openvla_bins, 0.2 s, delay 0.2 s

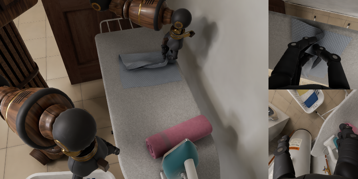R -106 208 598, 0 59 81, 53 -69 50, 126, tips 0 -75 145, 23 74 147, 0 74 147, -23 74 147. L 164 -160 1079, -6 46 88, 33 85 -42, 0, tips 0 8 145, 23 0 145, 0 -8 148, -23 2 145. Camera 1719, 0 -59 -81

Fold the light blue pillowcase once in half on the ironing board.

128 128 128 128 128 128 255 128 128 128 128 128 128 128 128 128 128 128 128 128 128 128 128 128 128 0 128 128 128 128 128 128 128 128 128 128 128 128
